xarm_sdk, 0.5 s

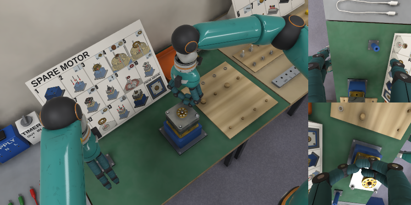R 548 -93 126, -5 9 -99, -99 -10 4, 0, tips 0 -9 130, 12 1 127, -12 10 132. L 596 225 172, 0 0 -100, 97 -25 0, 126, tips 0 76 146, 12 -74 147, -12 -74 147. Base. Camera 277 262 778, 44 -36 -82, -75 -65 -11
right.set_servo_cartesian([547.7, -92.7, 126.3, 177.7, 5.5, -84.6])
right.set_gripper_position(0)
right.move_thumb(0.0, -8.9, 129.8)
right.move_index(11.5, 1.3, 127.4)
right.move_middle(-11.5, 10.0, 131.5)
left.set_servo_cartesian([596.2, 225.0, 171.8, -179.7, 0.1, 75.4])
left.set_gripper_position(850)
left.move_thumb(0.0, 75.7, 145.9)
left.move_index(11.5, -74.1, 146.6)
left.move_middle(-11.5, -73.9, 146.6)
base.move(0.0, 0.0, 0.0)

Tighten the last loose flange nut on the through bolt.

right.set_servo_cartesian([546.7, -92.6, 126.3, 177.1, 5.1, -88.1])
right.set_gripper_position(35)
right.move_thumb(0.0, -12.9, 130.0)
right.move_index(11.5, 5.7, 127.2)
right.move_middle(-11.5, 12.5, 131.5)
left.set_servo_cartesian([595.9, 224.9, 171.6, -179.7, 0.0, 75.4])
left.set_gripper_position(848)
left.move_thumb(0.0, 75.6, 145.9)
left.move_index(11.5, -74.0, 146.7)
left.move_middle(-11.5, -73.8, 146.7)
